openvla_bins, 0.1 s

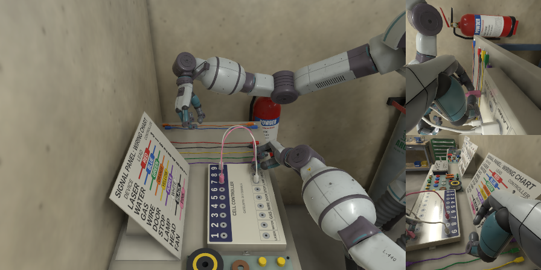R -18 -35 1086, 44 85 30, -49 50 -71, 9, tips 24 37 133, 26 79 136, 9 54 92. L 186 100 1068, -76 35 54, -23 64 -74, 1, tips 24 -43 133, 27 -72 135, 9 -56 79. Base. Camera 761, -3 -83 -56

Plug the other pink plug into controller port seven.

128 128 128 128 128 128 19 128 128 128 128 128 128 128 128 128 128 129 129 128 128 128 0 128 128 128 128 128 128 128 128 128 128 128 128
